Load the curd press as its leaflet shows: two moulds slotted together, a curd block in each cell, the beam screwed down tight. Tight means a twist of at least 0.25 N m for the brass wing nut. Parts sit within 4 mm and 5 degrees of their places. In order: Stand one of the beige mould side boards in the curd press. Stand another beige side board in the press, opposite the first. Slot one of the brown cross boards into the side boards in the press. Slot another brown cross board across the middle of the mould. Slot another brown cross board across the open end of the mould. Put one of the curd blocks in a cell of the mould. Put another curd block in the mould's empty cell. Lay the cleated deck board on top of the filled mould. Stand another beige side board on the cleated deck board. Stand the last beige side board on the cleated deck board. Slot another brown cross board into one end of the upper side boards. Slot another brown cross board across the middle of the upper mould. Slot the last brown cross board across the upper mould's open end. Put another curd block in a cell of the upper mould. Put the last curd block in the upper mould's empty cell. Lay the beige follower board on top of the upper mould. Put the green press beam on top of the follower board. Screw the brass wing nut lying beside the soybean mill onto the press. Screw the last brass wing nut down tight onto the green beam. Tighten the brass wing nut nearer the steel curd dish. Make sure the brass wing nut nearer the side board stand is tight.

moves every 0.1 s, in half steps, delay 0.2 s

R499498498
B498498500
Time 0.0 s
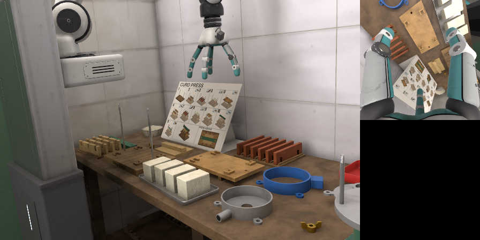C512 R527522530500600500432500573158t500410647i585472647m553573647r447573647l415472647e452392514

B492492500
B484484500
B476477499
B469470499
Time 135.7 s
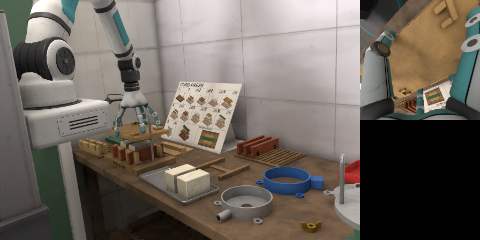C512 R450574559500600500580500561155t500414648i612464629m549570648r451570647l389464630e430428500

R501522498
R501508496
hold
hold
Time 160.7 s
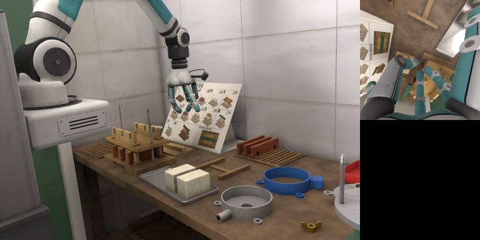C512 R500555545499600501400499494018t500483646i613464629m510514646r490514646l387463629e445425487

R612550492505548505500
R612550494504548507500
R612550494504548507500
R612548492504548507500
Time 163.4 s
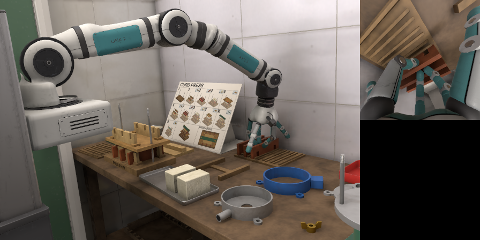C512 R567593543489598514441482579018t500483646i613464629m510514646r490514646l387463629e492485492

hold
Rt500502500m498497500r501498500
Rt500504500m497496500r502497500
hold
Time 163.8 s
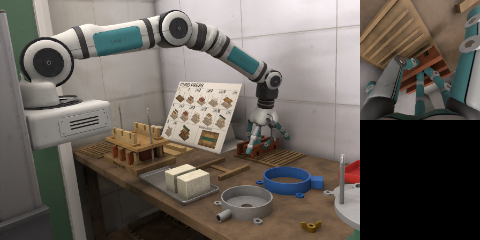C512 R567594542489598514441482579018t500483646i613464629m510514646r490514646l387463629e493486492

Rt500504501m497496500r502497501
Rt500499500m500500499r502496500
Rt500504497i499500501m498496497r502497498
Rt500512492i496501503m494490493r506492493l504502504
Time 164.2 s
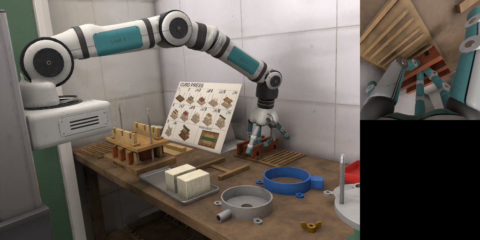C512 R567594542489598514441482579013t500485647i613464629m508511647r492512646l387463629e493486492

Rt500520487i494502505m490485489r509487489l506502505
R498488499t500521487i494502505m490485489r509486489l506502505
R498472499t500520487i494502505r509487490l506502505
R489448501i494502505l506502505
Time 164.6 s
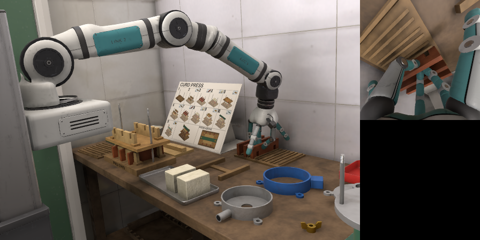C512 R567594542489598514441482579008t500487646i609465632m506510646r493510645l390464632e493486492

R472428502i494502504l506502505
R446420506i494502504l506502504
R416426511498500499500i493502504l506502504
R396434516i493502504
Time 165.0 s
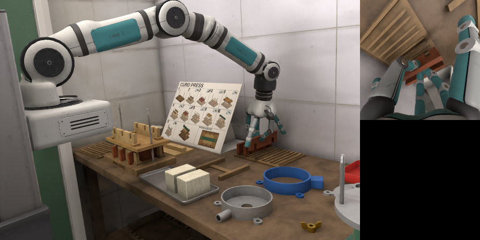C512 R566586543489598514441482579008t500487645i603467637m506510645r493510645l396466637e490476492

R389440518i494502504m492485490l505502503
R389442516i495502503
R389442516500498500500i495502503
R389440516i496501502l503501501
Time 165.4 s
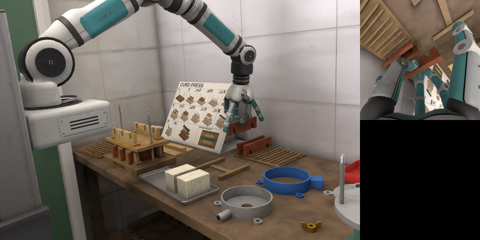C512 R547571546490599513441483579008t500487645i596469641m506510645r493510645l403468641e477452492

R389440516498500501500
R389442516r508486490l503501501
R389442518l503501501
R389442516
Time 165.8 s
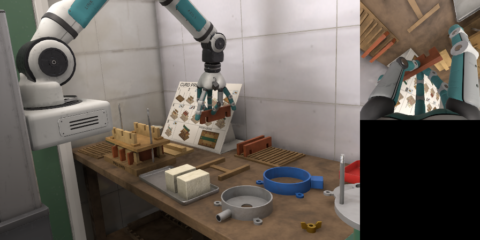C512 R520557550491599513440484579008t500487645i590471645m506510645r494510645l408470644e461435490

R390442514
R388450508498500499500
R382460498496500499500
R380478483496500499500
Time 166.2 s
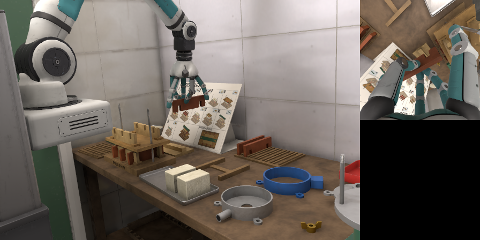C512 R498547554491599512440485579008t500487645i590471645m506510645r493510645l411471645e445424485

R383496465495500496500
R392516457493500496500
R404536456492500498500
R427554463494500498500m493485491
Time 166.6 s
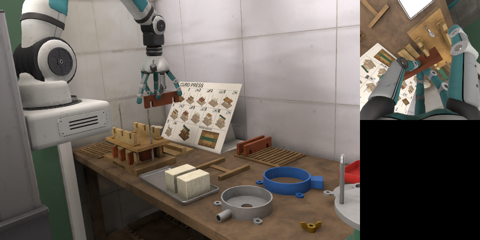C512 R470541551494599509440489579008t500487645i590471645m506510645r493510645l411471645e430417476

R457566475
R479560488
R493542494
R499522498500500500500
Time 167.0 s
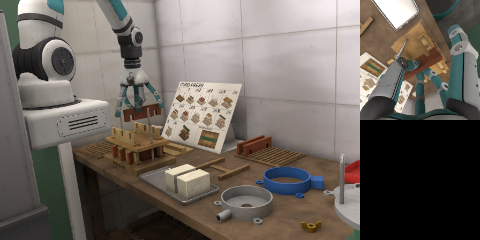C512 R454550543496600505440494580008t500487645i590471645m506510646r493510645l411471645e426416475

R499508496
hold
R501498498
hold
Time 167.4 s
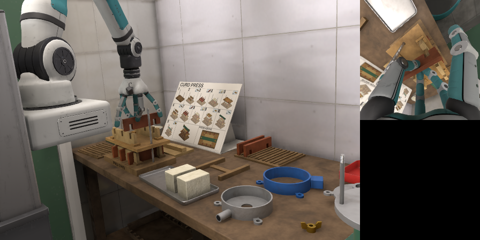C512 R453558543496600505440494580008t500487646i590471645m506510646r493510645l411471645e427418480

R501502496502500501500
R502510494506500502500m494484490r507486490
R504518495506500502500
R504524495
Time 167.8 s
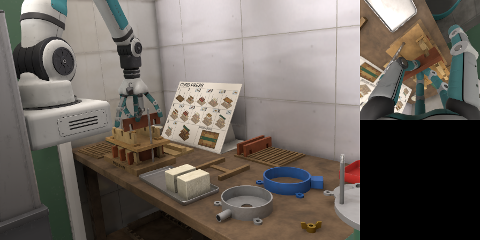C512 R453559543496600505440493580008t500487646i590471645m506510646r493510645l411471645e427418480

R501526496
R499524498
R499522498
R501524496
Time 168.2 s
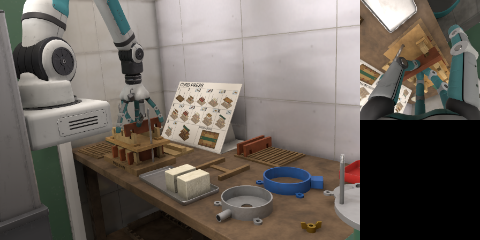C512 R453564542495600508440491580008t500487646i590471645m506509646r493510645l411471645e430419483

R501526496
R501524498
R499518498
hold
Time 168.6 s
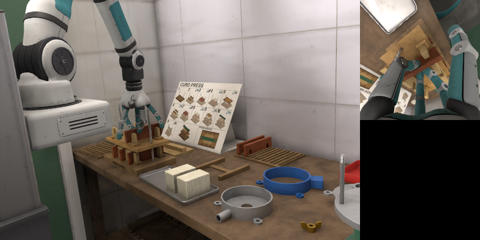C512 R453570542495600508440491580008t500487646i590471645m506509646r493510645l411471645e432422488

hold
hold
hold
hold
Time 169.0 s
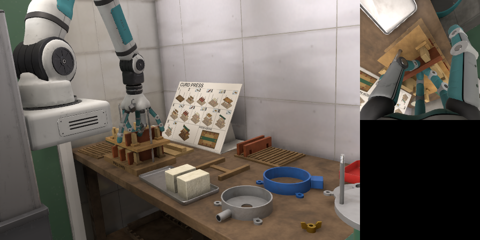C512 R453572542495600508440491580008t500487646i590471645m506509646r493510645l411471645e433423489

Rt500510494m497492496r503492496
Rt500501500m500499500r500499500
R501496498t500499500m500501500r500501500
R501496498m501501500
R501492498t500500499r500500499
R501484498t500500499m501500499r499501499
R499472496t500499499m501501499
R500460494
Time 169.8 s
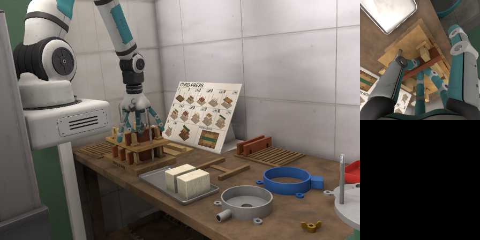C512 R453572542495600508440491580012t500485646i590471645m507511646r493511646l411471645e432422489

R504450485501500502500i504499498m501502500l496499498
R512440474t500499501i512496493m502502501r499501501l488496493
R517422461i513496492r498502501l487496492
R521408454502500501500i513496492l484495489
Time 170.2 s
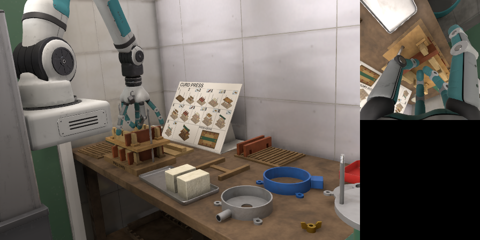C512 R453563541495600508440490580014t500484645i590471645m508512645r492512645l410471644e430419482

R534412454i511496492r499501501l488496491
R550428462501500502500i509497492l491497493
R572460481i506498495l494498496
R590494497499498502500l498499498
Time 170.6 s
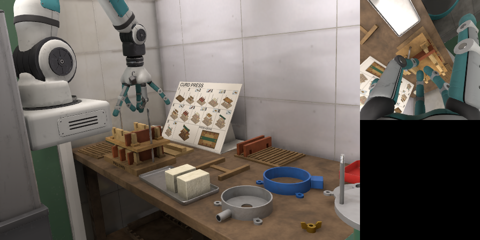C512 R457548534494599510440489579017t500483646i605466636m510513646r490514646l395466635e422414464

R603524511499498502500l498499499
R607540518502500501500
R609548521
R609550521
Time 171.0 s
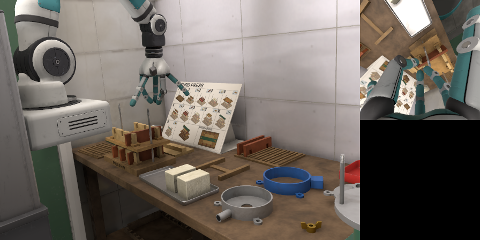C512 R474541531492599510440487579018t500483646i612463629m510513646r490514646l388464630e429415468

R607550520502500501500
R607548520
R607548520
R606548522502502499500
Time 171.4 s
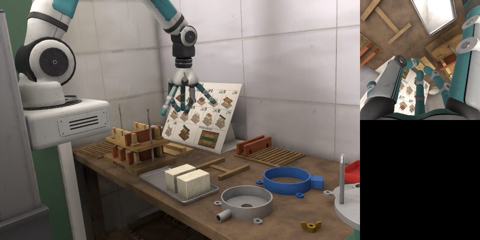C512 R500553536490599511440485579018t500483646i612463630m510513646r490514646l387463629e448424480

R608550522
R608550522502500499500
R606548522
R606548522502500499500
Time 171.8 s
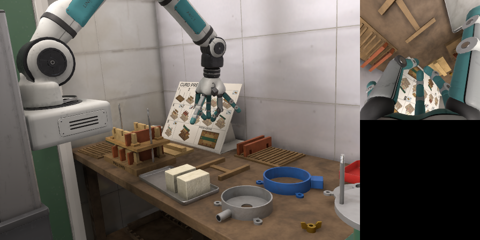C512 R524564541490599512441484579018t500483646i612463630m510513646r490514646l387463629e465438488

R606548522
R602548521502500499500
R586548518
R566548515
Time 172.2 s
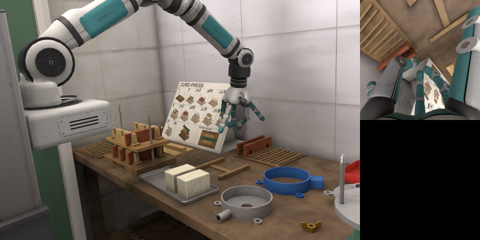C512 R544574545489599513440483578018t500483646i612463630m510513646r490514646l387463629e481458493

R537540508502502499500
R514530502
R502516501
hold
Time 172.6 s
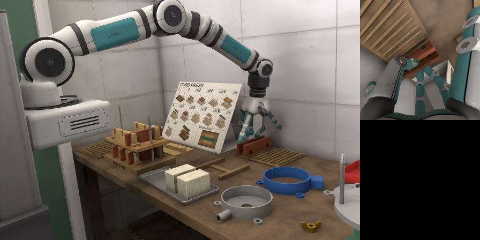C512 R562585549488598514440482578018t500483646i612463630m510513646r490514646l387463629e489478495

hold
hold
R497510497
R495524496
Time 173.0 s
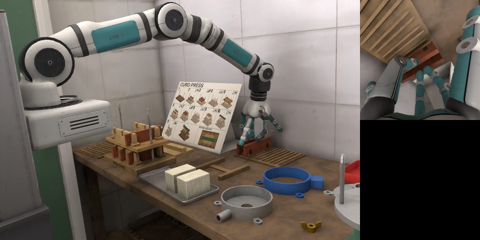C512 R562588549489598514441482579018t500483646i612463630m510513646r490514646l387463629e490480495

R497528497
R498522499
R498514499
hold
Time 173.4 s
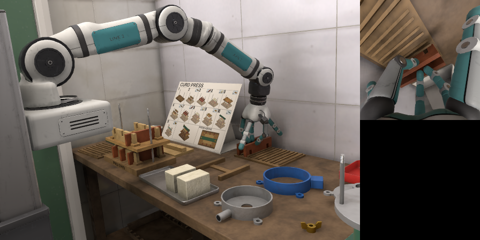C512 R562592549489598514441482579018t500483646i612463630m510513646r490514646l387463629e490482495

hold
hold
Rt500503500m498498500r502497500
Rt500505500m497497500r503496500
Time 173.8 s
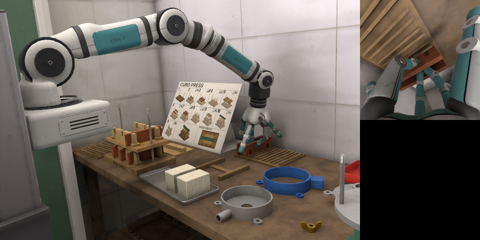C512 R562594549489598514441482579018t500483646i612463630m510513646r490514646l387463629e490484496

Rm497496500
Rt500499500m497496500r503496500
R499488498t500505498m498497498r502496498l501500501
R499474498t500513492i498501502m494491493r506491493l504501504
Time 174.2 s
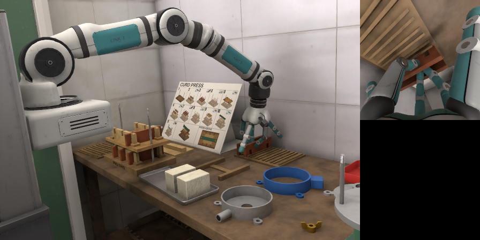C512 R562594549489598514441482579013t500486647i612463630m508512647r492512647l387463629e490484496

R492450498t500521487i495502505m491487489r509487489l506502505
R478428498498500499500t500521485i494502505m491486489r510486488l507502506
R454416501t500521486i494502505l506502505
R427420502496500499500i494502505r509486490l506502505
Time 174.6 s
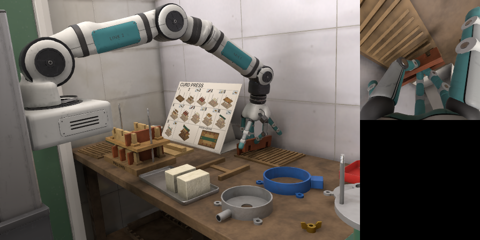C512 R561589549489598514441482579008t500487646i611464631m506510645r493510646l390464632e489479495

R406428500497498497500t500520487i494502505l506502505
R396434501497498497500i494502505l506502504
R392436500496500499500i496501503m493486491l503501502
R393436503496500499500
